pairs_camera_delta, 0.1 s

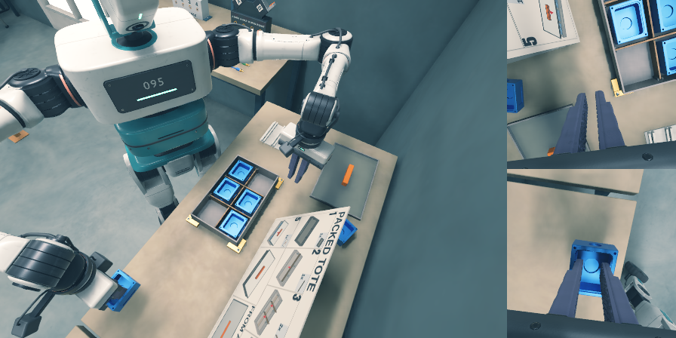R -326 286 578, -4 56 83, -86 -44 26, 25. L 123 21 716, -5 56 83, -79 -53 32, 13. Base. Camera 1629, 4 -56 -83

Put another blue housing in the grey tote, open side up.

R: position x=+31 y=-35 z=+12 rotation rx=+0.1 ry=-0.1 rz=+0.1 grip=+5 | L: position x=+0 y=+0 z=+0 grip=+1 | base forward=+0 left=+0 turn_left=+0.0
